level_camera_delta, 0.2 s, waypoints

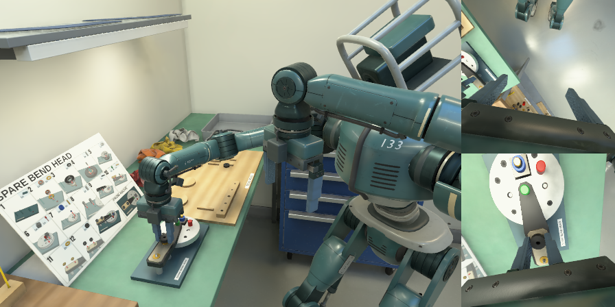R -204 576 693, -1 100 0, 97 1 -25, 25. L 101 335 529, 0 100 0, 53 0 -85, 110. Base. Camera 662, -2 43 90, 100 4 0

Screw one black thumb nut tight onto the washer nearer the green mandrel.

R501501499499500499511 L500500500
